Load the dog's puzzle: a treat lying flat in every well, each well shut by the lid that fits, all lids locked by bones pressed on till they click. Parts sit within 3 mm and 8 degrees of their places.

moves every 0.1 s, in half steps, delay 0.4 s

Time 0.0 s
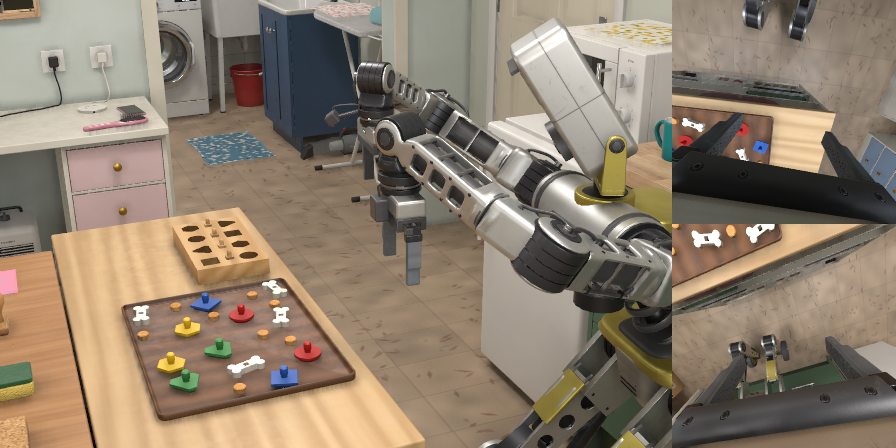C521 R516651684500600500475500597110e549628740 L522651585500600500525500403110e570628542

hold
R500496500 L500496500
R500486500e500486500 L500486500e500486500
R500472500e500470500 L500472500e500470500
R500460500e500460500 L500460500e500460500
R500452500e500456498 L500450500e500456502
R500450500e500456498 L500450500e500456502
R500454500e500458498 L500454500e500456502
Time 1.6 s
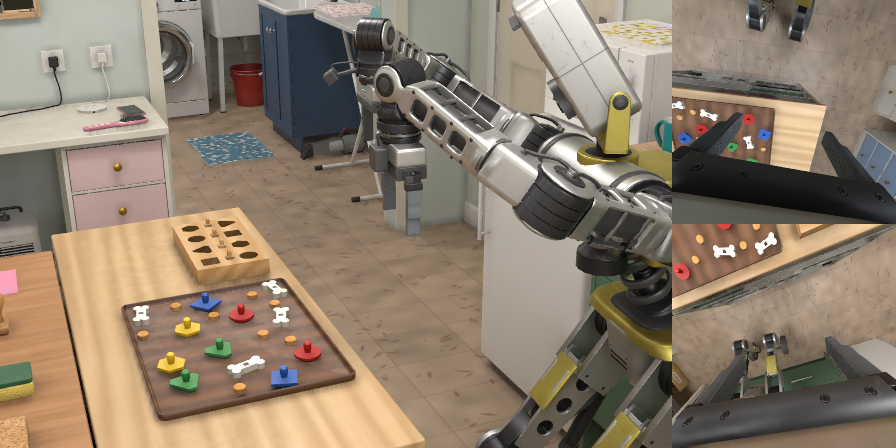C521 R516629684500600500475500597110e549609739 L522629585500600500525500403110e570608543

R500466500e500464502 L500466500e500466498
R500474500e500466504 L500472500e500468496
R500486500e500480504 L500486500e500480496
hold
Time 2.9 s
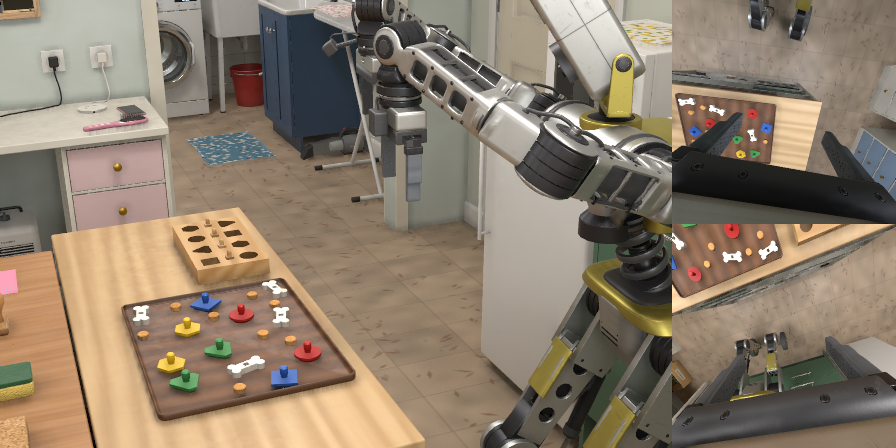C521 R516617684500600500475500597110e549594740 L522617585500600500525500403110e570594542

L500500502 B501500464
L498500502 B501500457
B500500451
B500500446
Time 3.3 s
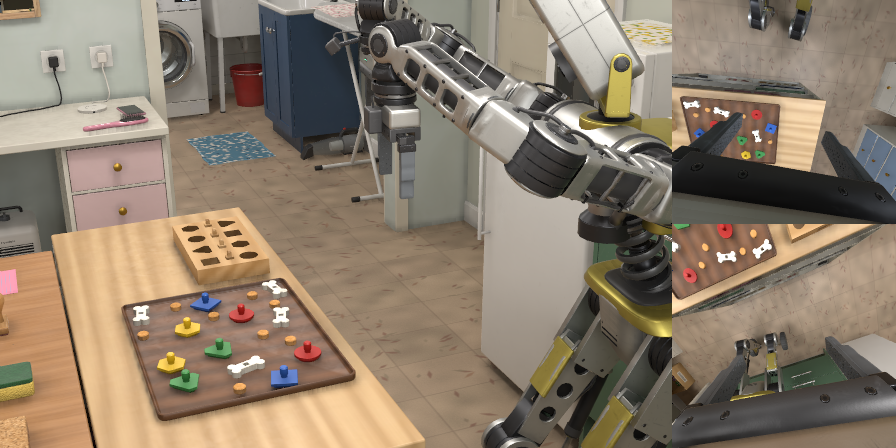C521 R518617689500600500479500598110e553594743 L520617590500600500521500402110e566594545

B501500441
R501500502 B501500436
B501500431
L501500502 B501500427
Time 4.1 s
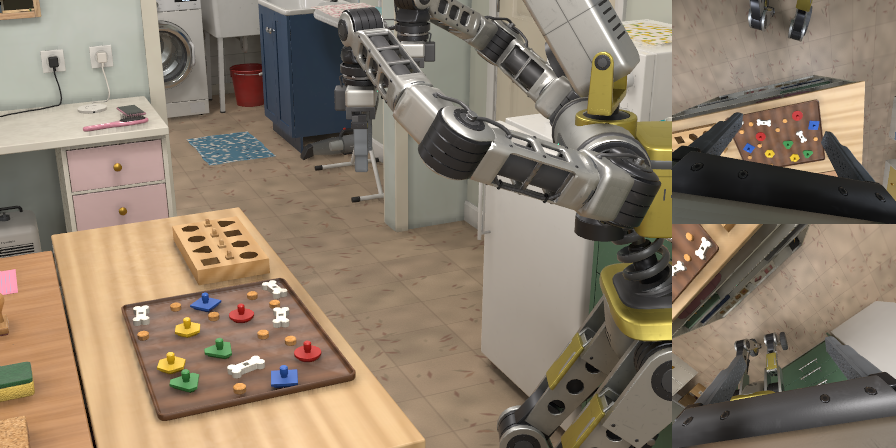C521 R538617720500600500511500599110e589595760 L508617626500600500489500401110e538594568

B501500417
B501500416
B501500416
B501500418
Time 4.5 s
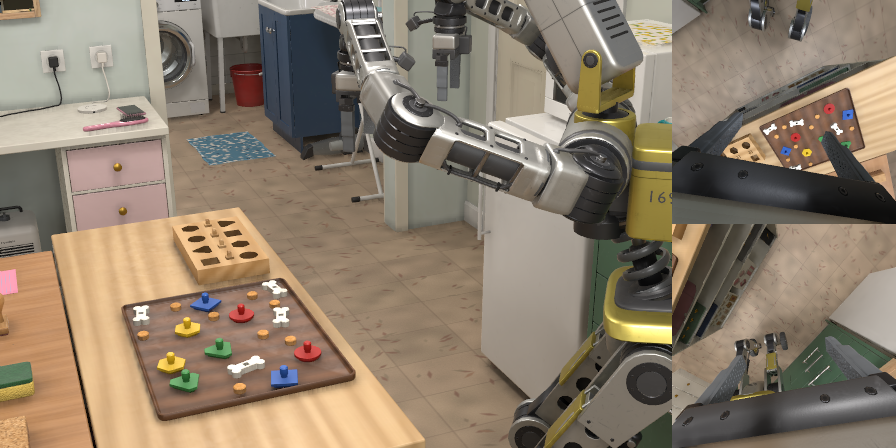C521 R559617739500600500534500594110e618595765 L508617654500600500465500406110e523594591

B501500419
B501500421
B501500424
B501499428
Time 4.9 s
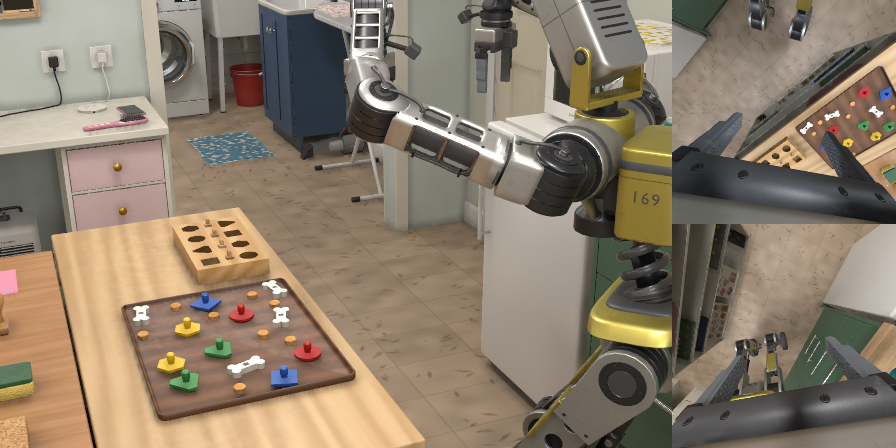C521 R586617752500600500557500582110e649595763 L515617683500600500443500418110e513594618

B501499431
B501500436
B501501441
B501500446
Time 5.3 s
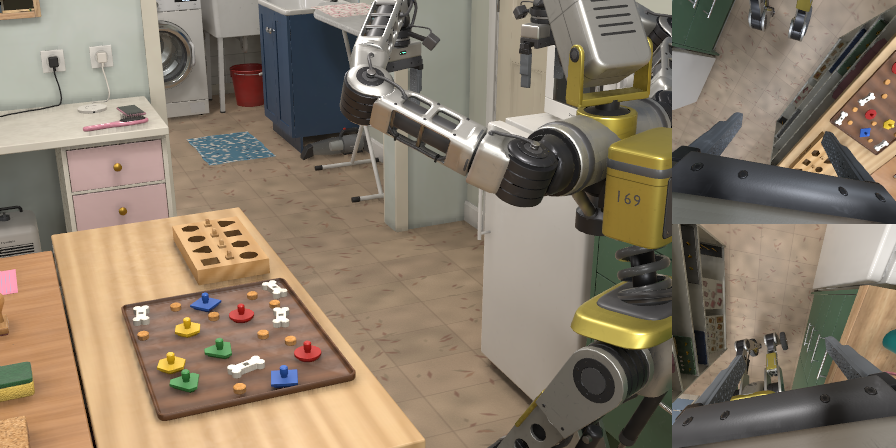C521 R613617758500600500575500566110e677595753 L528617708500600500425500434110e511594645

B501500451
R500500500 B500500457
B500500464
L498498498 B500500471
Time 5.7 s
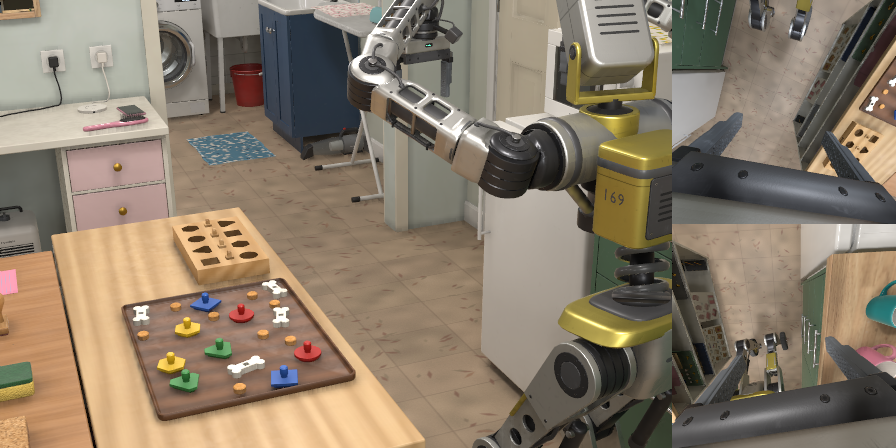C521 R634617758500600500586500552110e698595741 L541617724500600500414500448110e514594668

B501500478
R498500500 L498500500 B500500485
B500500492
R498500500 L498500498 B503500501
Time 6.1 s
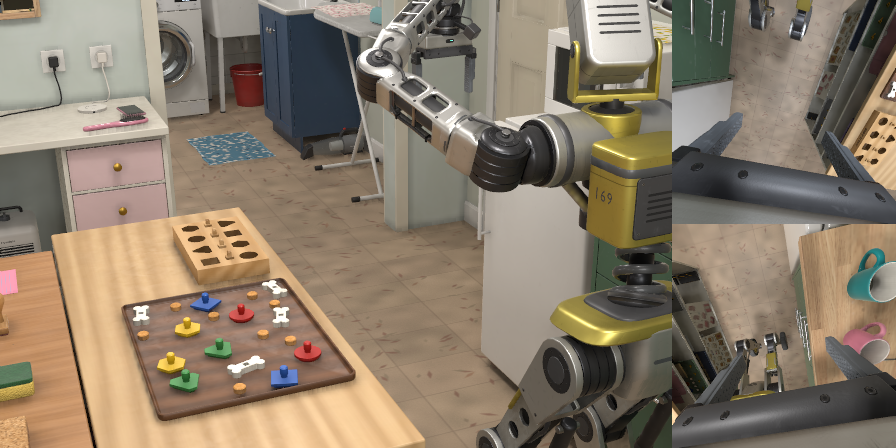C521 R652617755500600500593500538110e711595730 L554617736500600500407500462110e518594682

B510500512
B520500524
B532501535
L498502502 B542502546
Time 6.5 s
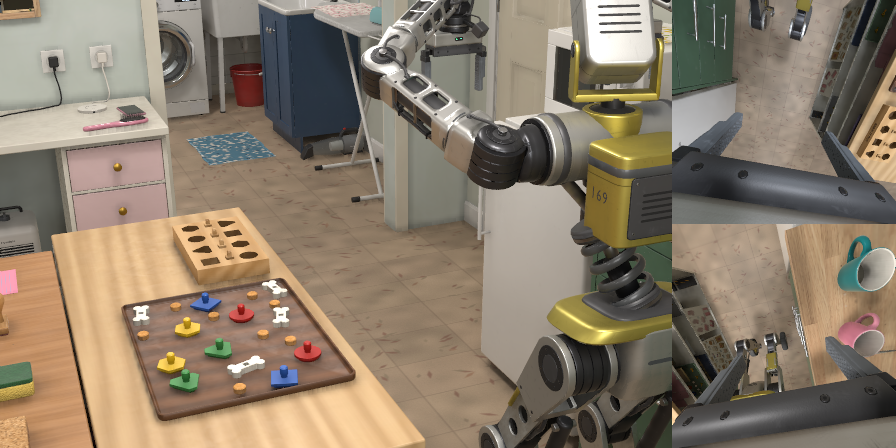C521 R657617753500600500594500533110e715594726 L559617739500600500406500467110e520594687

R496502504 L496502502 B550502556
R496500502 B556503563
B561504569
L498502500 B564505573
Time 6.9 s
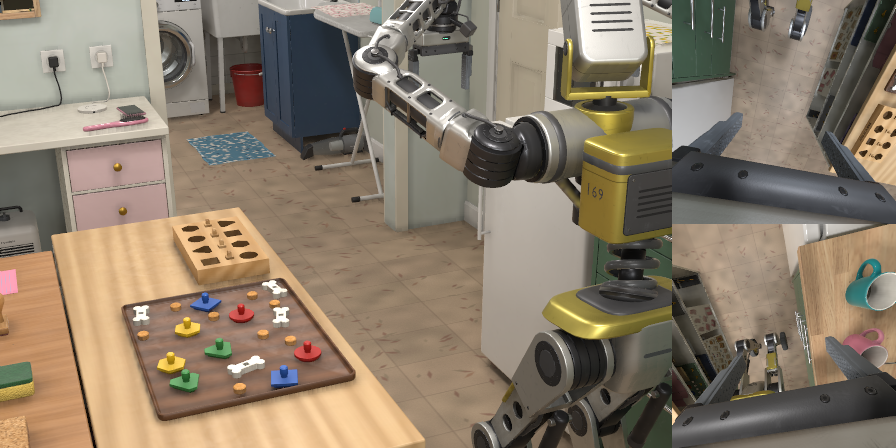C521 R649617760500600500593500538110e706594739 L552616741500600500407500462110e514594688

B566505575
R498500499 B566504574
B563504572
B558504567
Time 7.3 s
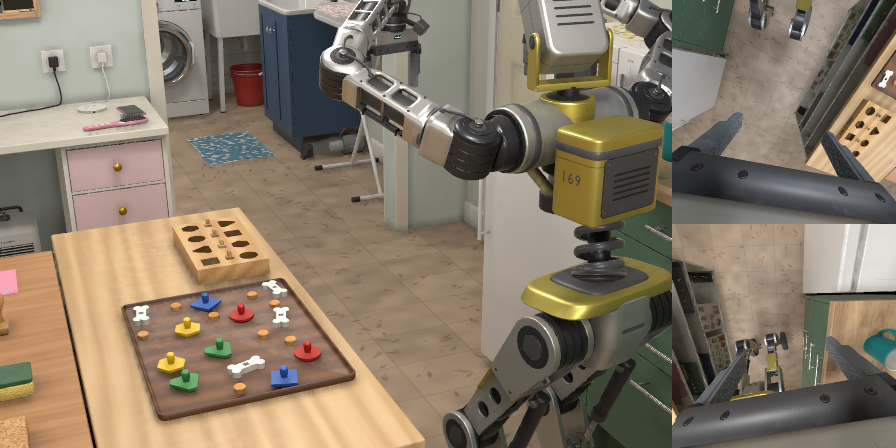C521 R618617784500600500584500554110e676594775 L526617748500600500415500447110e497594688

B553503560
B546502552
B537502542
L503498499 B527501531
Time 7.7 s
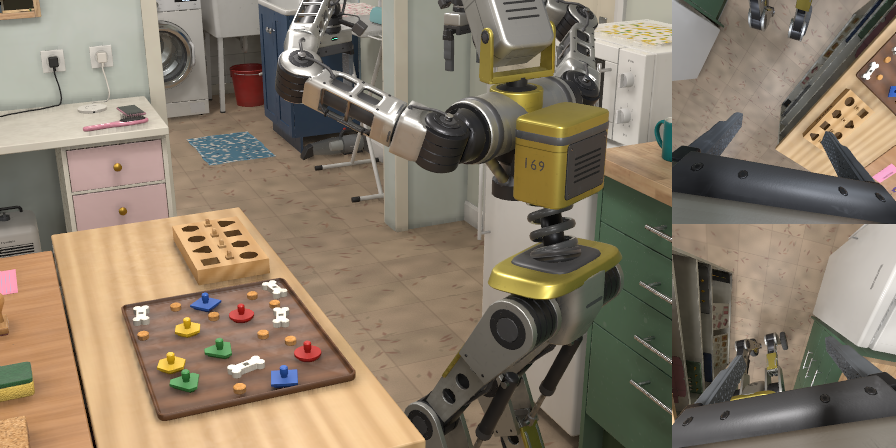C521 R568617808500600500568500573110e632594810 L488617749500600500432500427110e477594685

R504498498 B516500519
R506498499 L504498501
L503498502
hold
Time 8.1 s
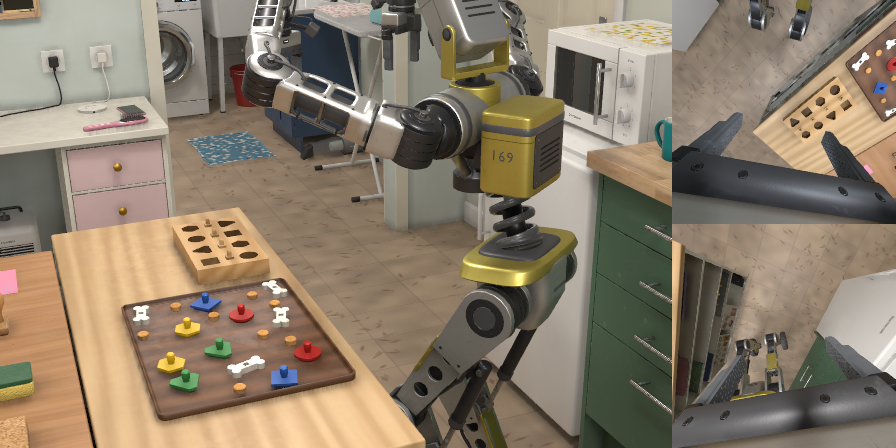C521 R533617815500600500556500583110e596594828 L464617745500600500444500417110e464594679

hold
R499502502
hold
hold
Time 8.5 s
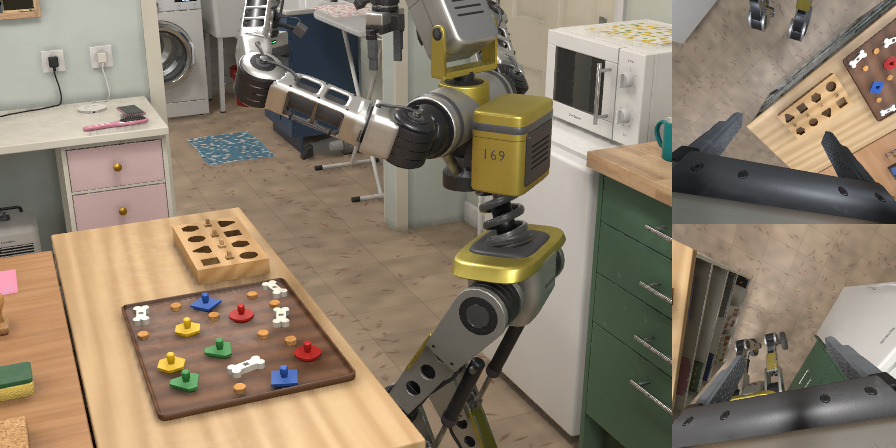C521 R527617816500600500553500585110e589594830 L460617743500600500447500415110e462594678

hold
E503500
E518502
E545506
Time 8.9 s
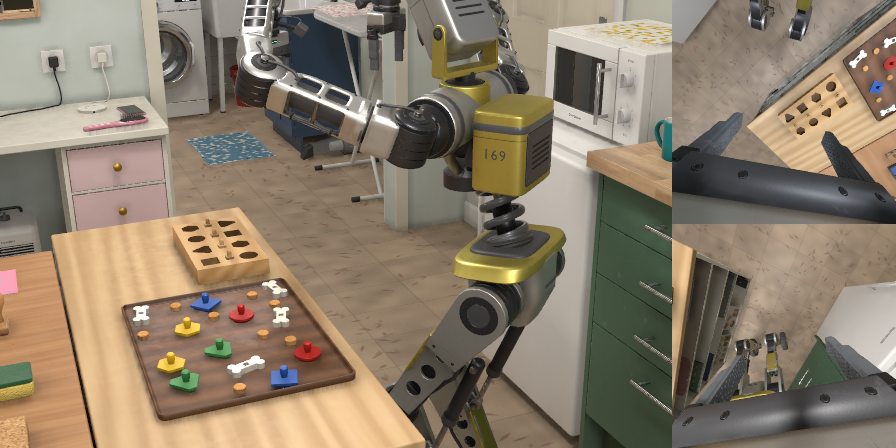C521 R527617816500600500553500585110e589594830 L459617743500600500447500415110e462594679

E578511
E609515
E632518
E644519
E644519
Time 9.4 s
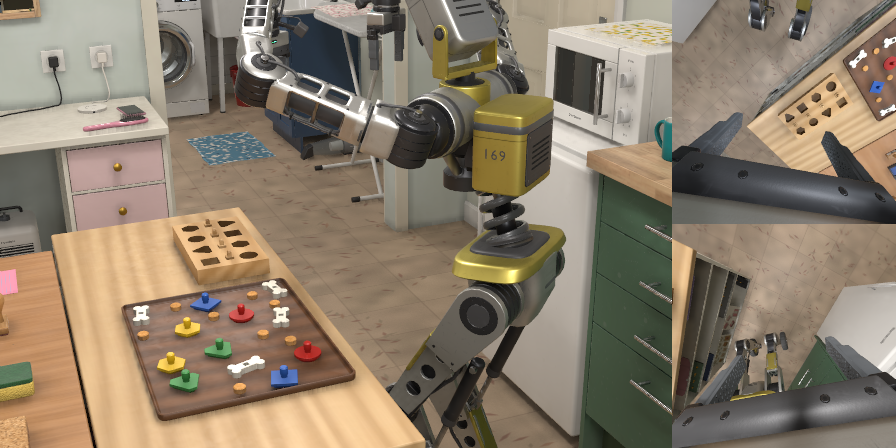C521 R527617816500600500553500585110e589594831 L459617743500600500447500415110e462594679

E631518
E607515
E574510
hold
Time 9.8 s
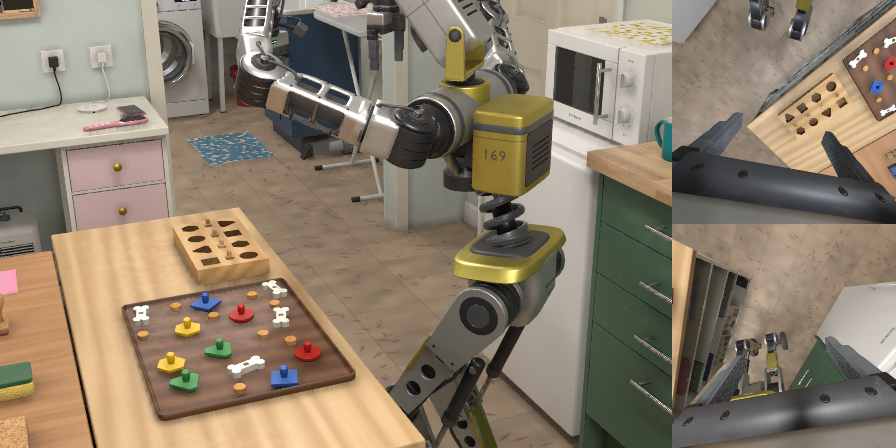C521 R527617816500600500553500585110e589594831 L459617743500600500447500415110e462594679

hold
hold
hold
hold
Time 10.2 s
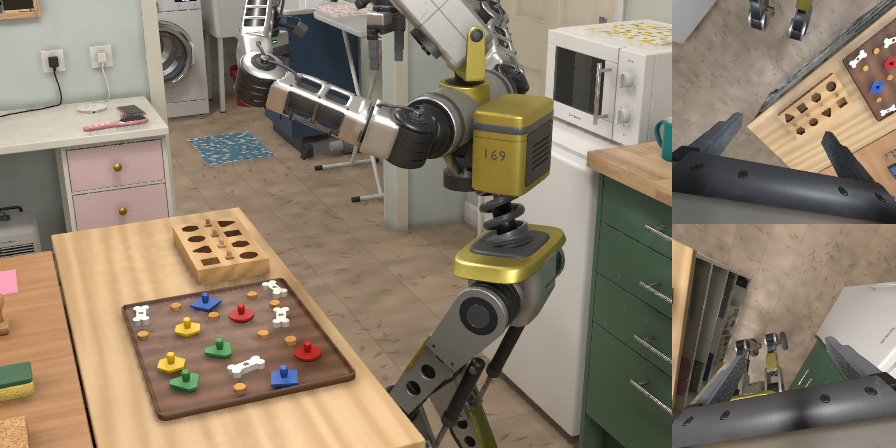C521 R527617816500600500553500585110e589594831 L459617743500600500447500415110e462594679

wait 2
L499514481500496500460e496500474
L496528460500490500460e494496449
L493544438500484500460e495496420
L492554424500480500460e502496403
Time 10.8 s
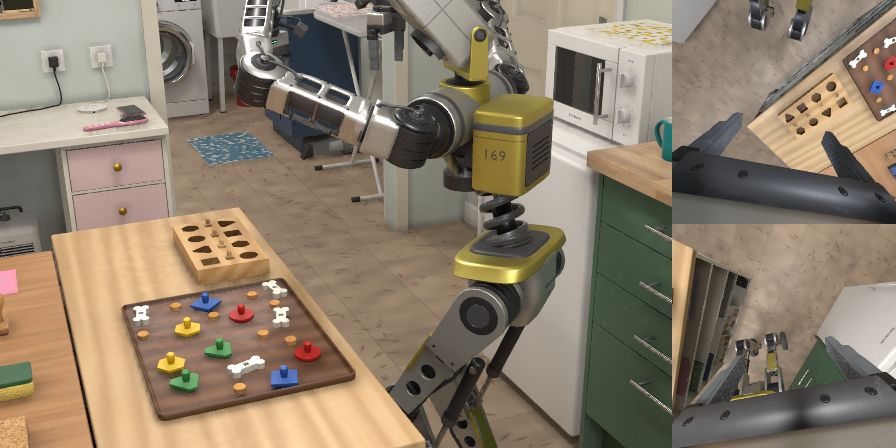C521 R527617816500600500553500585110e589594831 L459617743500600500447500415110e462594679

L493564414500478500467e502516395
L492570407500478498500e503534398
L491574405500476498500
L491576405500476500500
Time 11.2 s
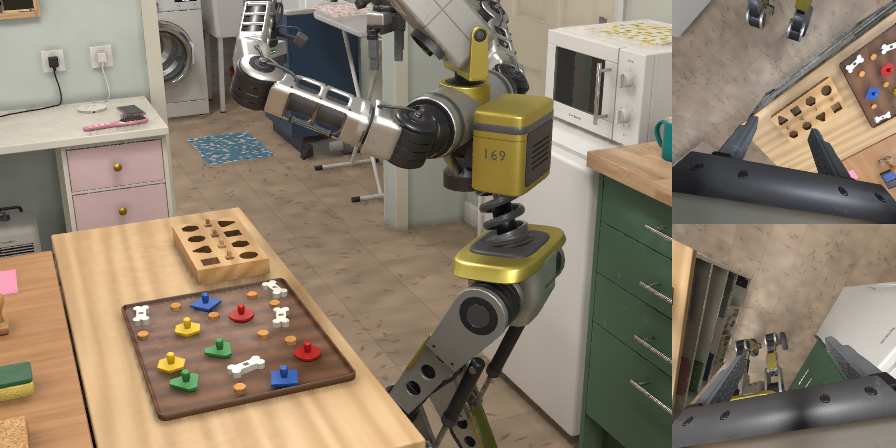C521 R527617816500600500553500585110e589594831 L459622735500600500453500412066e461593668

L491578405500476500500
L491580405498476500500
L491580405498476500500
L491582405500476500500
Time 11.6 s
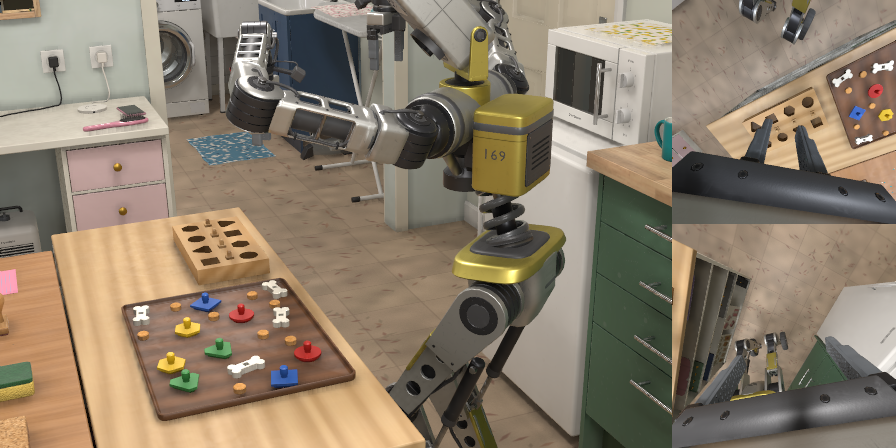C521 R527617816500600500553500585110e589595831 L457638716500600500469500405033e462599645

L491586405500476500500
L493588405498476500500
L492584409498478500500
L492576418500480500500
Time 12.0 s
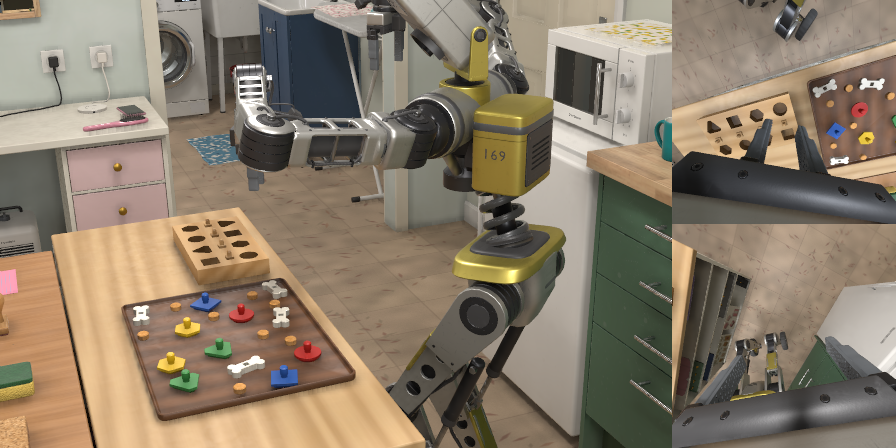C521 R527617816500600500553500585110e589595831 L455655695500600500487500401033e469611625

L494562433500484500500
L496544451500488502500
L498524475
L500506494500498500500
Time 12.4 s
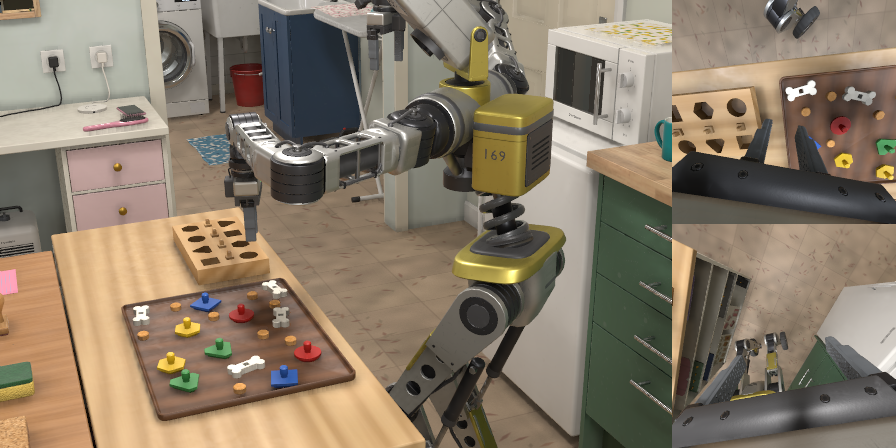C521 R527617816500600500553500585110e589595831 L453674674500600500505500400033e483620609

L500500500
hold
L500504500
L503524503
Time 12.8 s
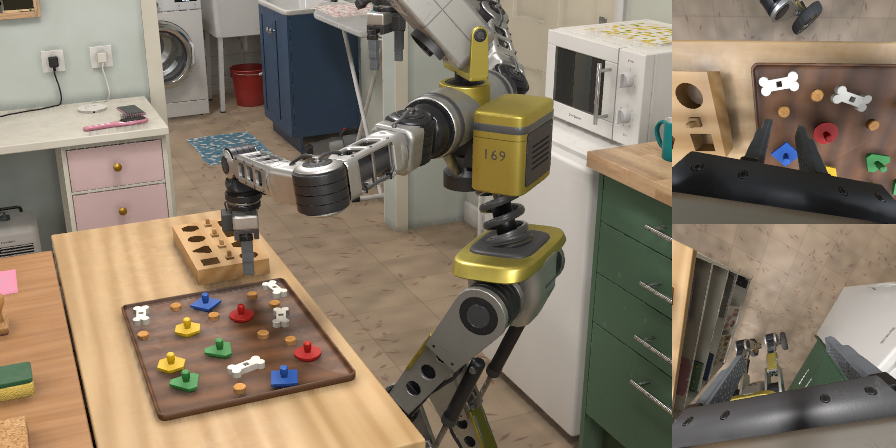C521 R527617816500600500553500585110e589594831 L452684663500600500514500401033e491622603

L505544505
L503552503
L502550500
L500536500
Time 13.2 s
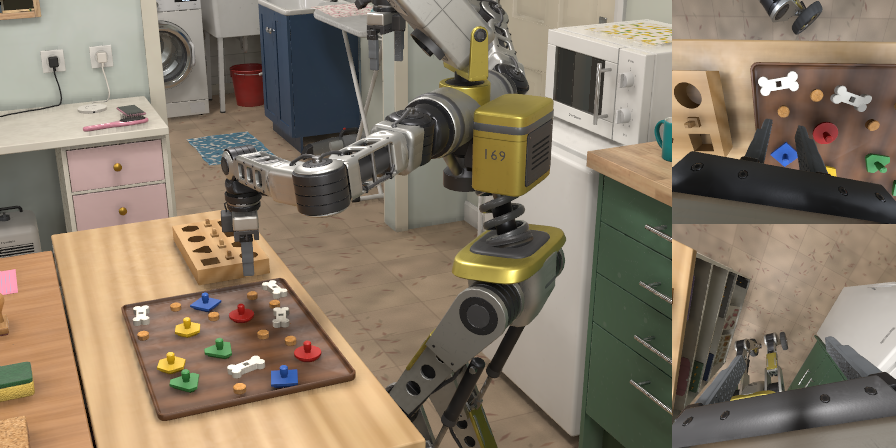C521 R527617816500600500553500585110e589594831 L452685663500600500514500401033e491622603

L500522500
L500510500
hold
hold
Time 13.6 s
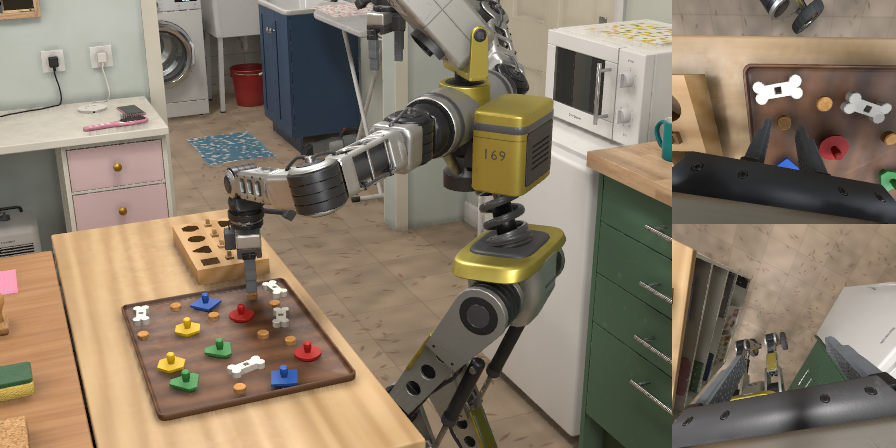C521 R527617816500600500553500585110e589594831 L453695664500600500514500401033e489622604

L500500500500500500483
hold
hold
hold
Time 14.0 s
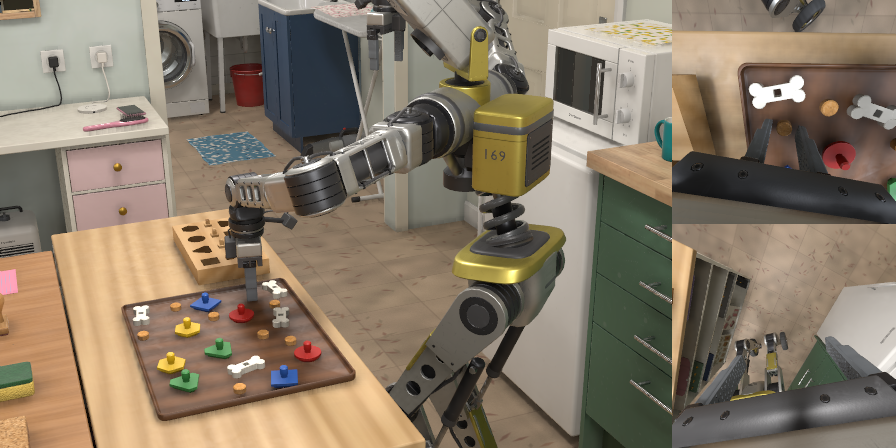C521 R527617816500600500553500585110e589594831 L453698664500600500514500401033e489622605

L500494500
L500470500
L499446504
L498450524
L494466548
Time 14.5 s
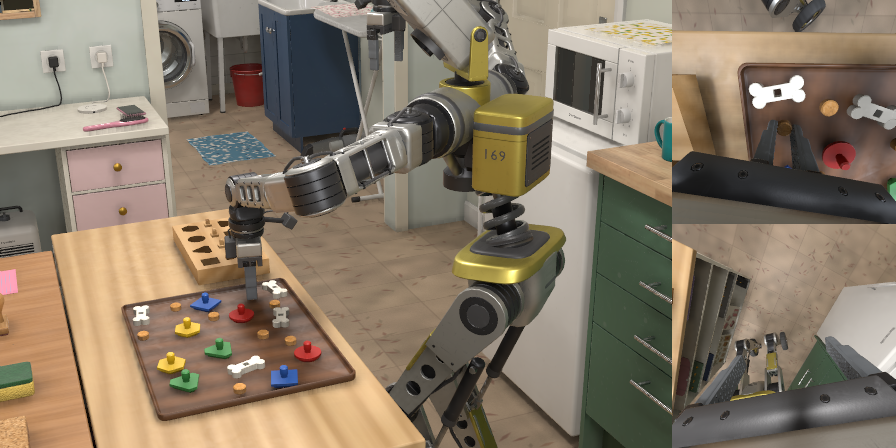C521 R527617816500600500553500585110e589594831 L453698664500600500514500401020e489622605

L489470578
Re500500500 L488466598e423484567
L487478608
L486496604
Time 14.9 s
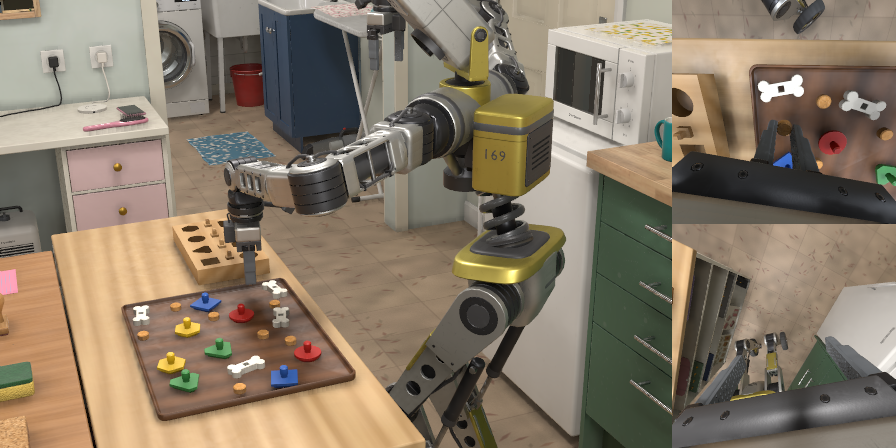C521 R527617816500600500553500585110e589594831 L453689666500600500514500401020e489622604

L489508586
L493506562
L496504534
hold
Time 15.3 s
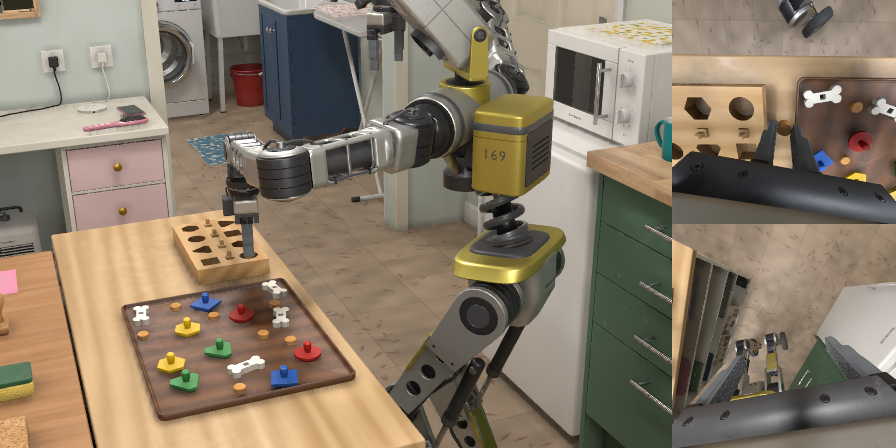C521 R527617816500600500553500585110e589594831 L450683686500600500514500401020e473619618

L500500500
hold
hold
hold
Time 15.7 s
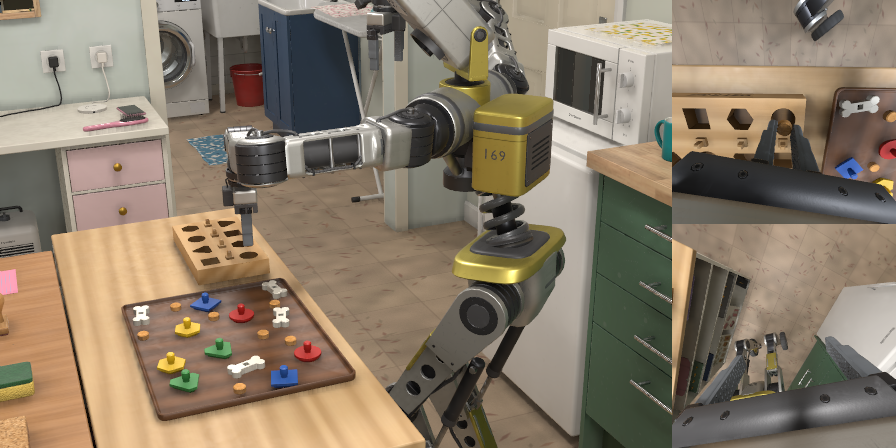C521 R527617816500600500553500585110e589594831 L448684700500600500514500401020e465618630

L499518498
L497536497
L498536500
L500524500
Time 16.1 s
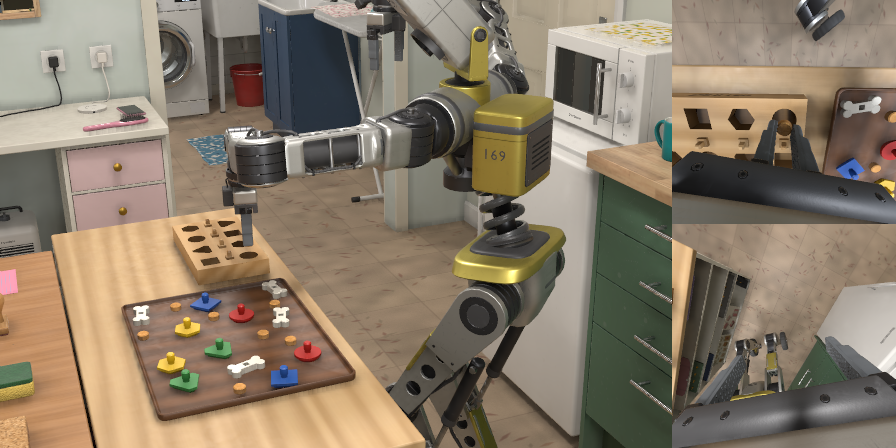C521 R527617816500600500553500585110e589594831 L448684700500600500514500401020e465619630

L500512500
hold
hold
L500500500500500500515
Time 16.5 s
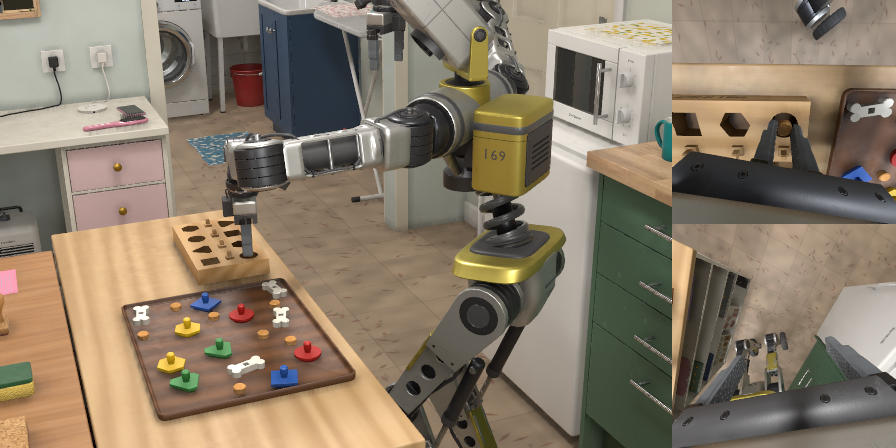C521 R527617816500600500553500585110e589594831 L448691700500600500514500401020e465620631

L500500500500500500513
hold
hold
L500496500
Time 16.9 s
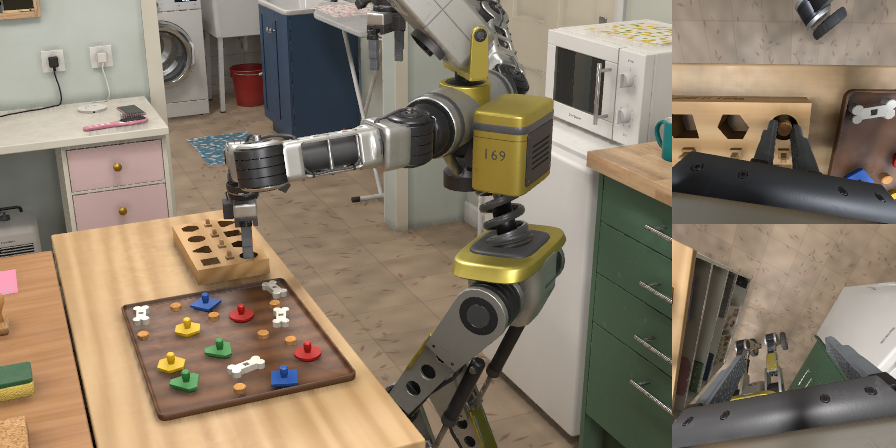C521 R527617816500600500553500585110e589594831 L448691699500600500514500401020e464621631

L500476500
L497458497
L488468483500496500500
L476488465500492500500
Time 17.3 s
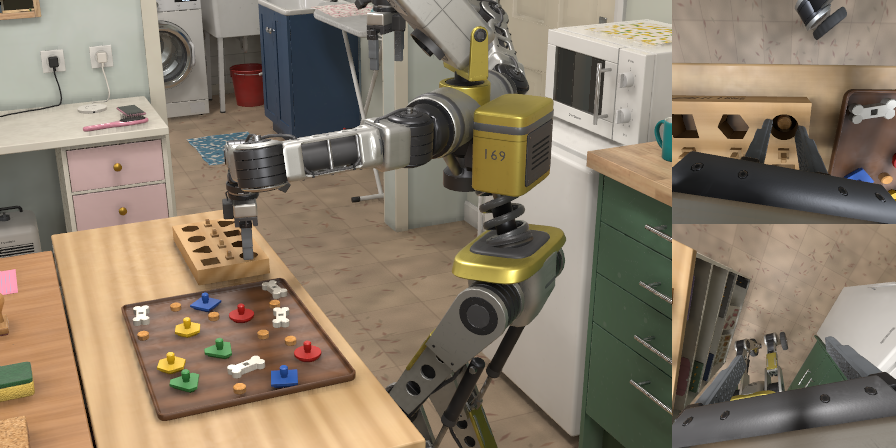C521 R527617816500600500553500585110e589594831 L448691699500600500514500401033e464621631

L463496443500488500500
L453494426500484500500
L445492416500482500500e533496459
L440498411500480500500e530496464
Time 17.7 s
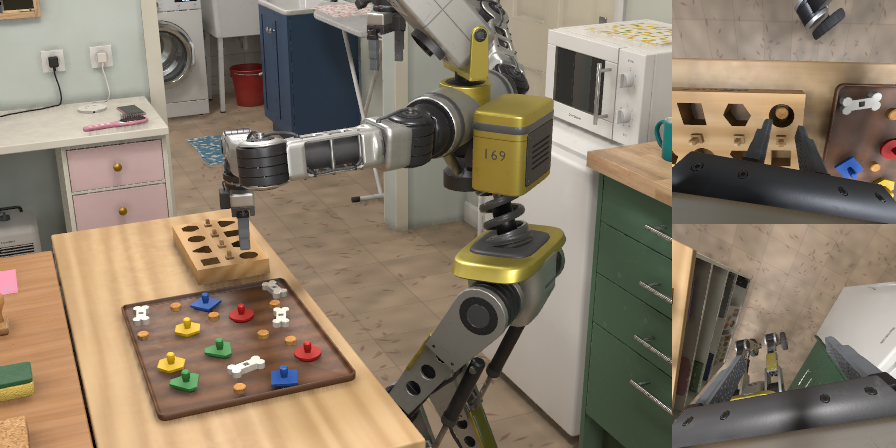C521 R527617816500600500553500585110e589594831 L447685698500600500515500401033e466619629

L438510410500480502500
L440524409498480501500
L443526414498482500500
L448522421500484500500
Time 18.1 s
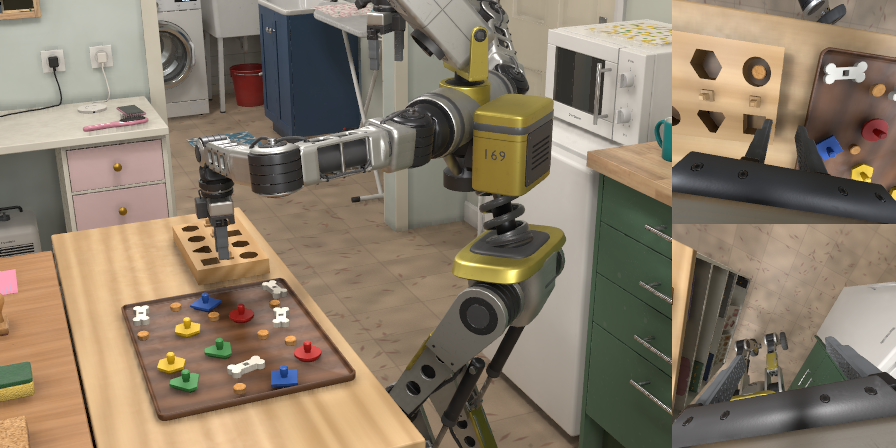C521 R527617816500600500553500585110e589595831 L435684681500600500528500404033e472619620

L458516438500486502500
L470510455500490502500
L484506475
L494502492500498500500
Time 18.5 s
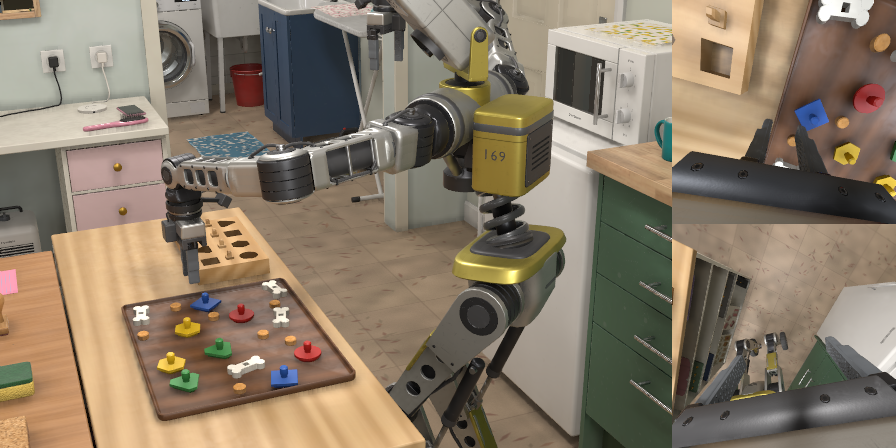C521 R527617816500600500553500585110e589595830 L423688661501600500541500409033e476621615

L500500500
hold
hold
hold
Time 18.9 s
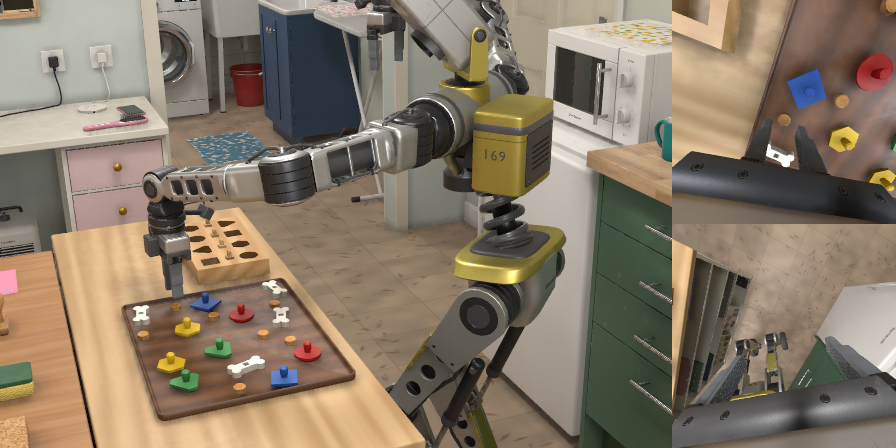C521 R527617816500600500553500585110e589595831 L417691653500600500547500412033e477621614

L501500496
L500500492
hold
hold
hold
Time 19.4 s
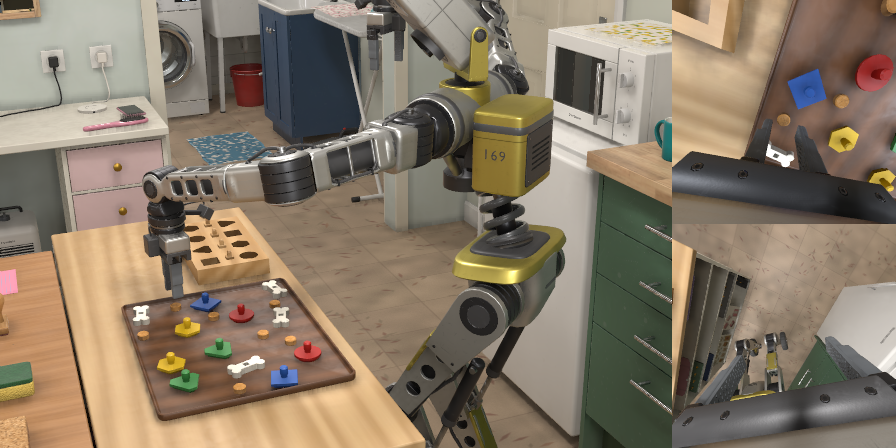C521 R527617816500600500553500585110e589595831 L417691653500600500547500412033e477621615

L499506504
L498512508
L499522506
L500530502
L500530500
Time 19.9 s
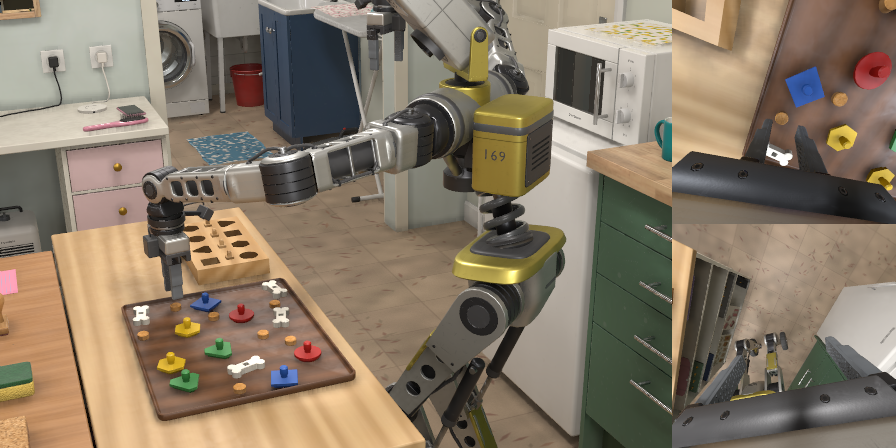C521 R527617816500600500553500585110e589595831 L417691652500600500547500412033e477621614

L500522500
L502512500
hold
hold
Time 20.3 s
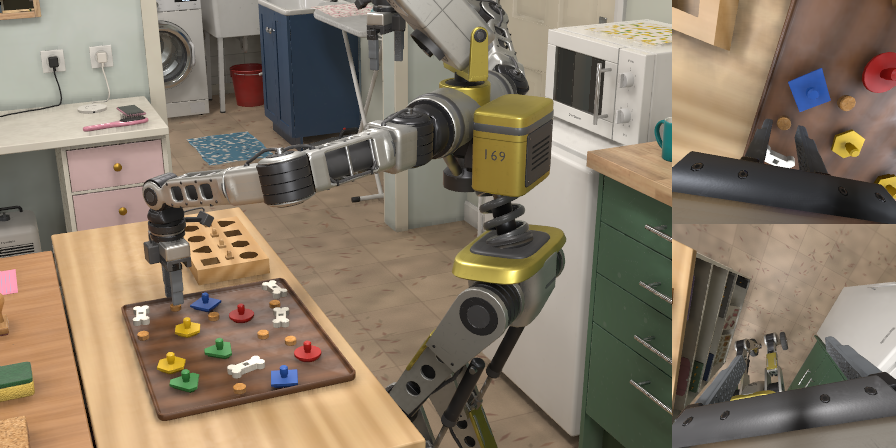C521 R527617816500600500553500585110e589595831 L417694653500600500547500412033e476622615

hold
L498500500498500500483
hold
L500500500
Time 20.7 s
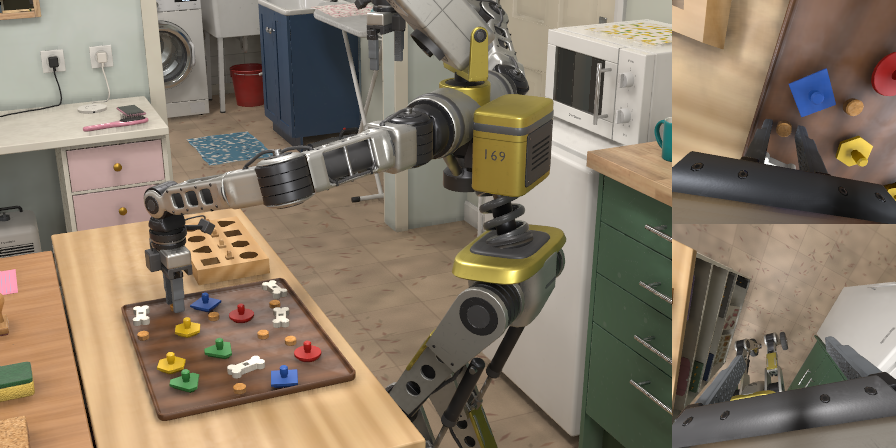C521 R527617816500600500553500585110e589595831 L417698653500600500547500412033e475623616

hold
L500484500
L500454500
L503446511
L510462527
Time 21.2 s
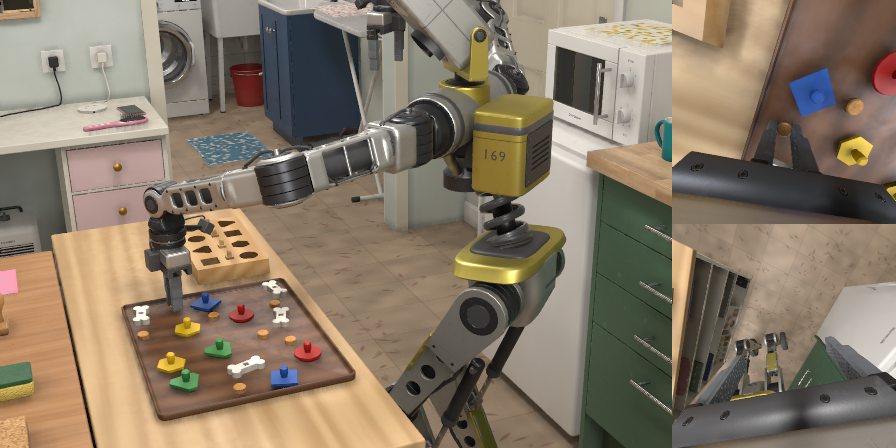C521 R527617816500600500553500585110e589595831 L417698653500600499547499412020e475623616

L516474551500500500500
L521472573e485490519
L526474587e479488528
L530482594e470490536
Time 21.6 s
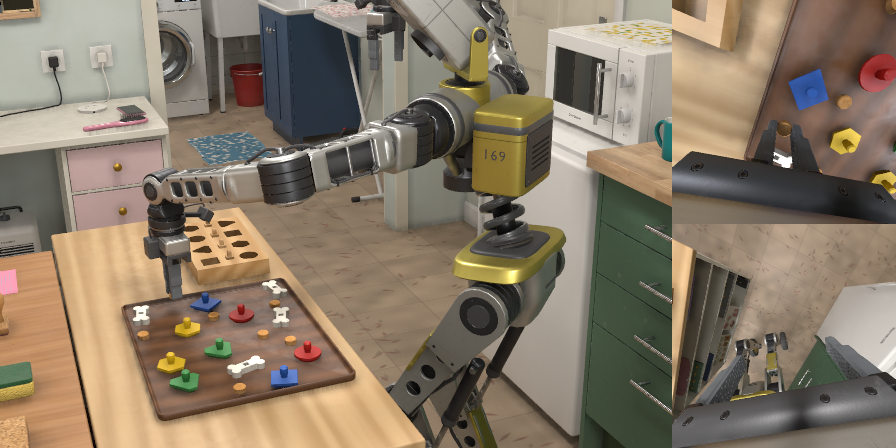C521 R527617816500600500553500585110e589595831 L417692653500600499547500412020e476621615

L530492594e469492542
L529500592e468492546
L524506578
L518508560
